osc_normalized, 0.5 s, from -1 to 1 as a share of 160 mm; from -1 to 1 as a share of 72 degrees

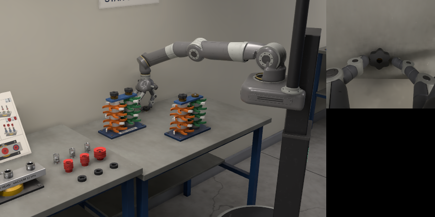R 793 -211 32, 0 0 -100, 46 89 0, 48, tips 0 -37 176, 30 125 157, 0 34 178, -30 124 157. Base. Camera -155 1955 903, 34 -87 -35, -93 -36 1

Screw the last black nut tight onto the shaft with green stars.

[-0.003, 0.000, -0.032, 0.000, 0.000, 0.000, 0.68, 0.000, 0.005, 0.006, 0.000, 0.000, 0.000, 0.000, -0.015, 0.000, 0.000, 0.000, 0.000, 0.000, 0.000, 0.000]
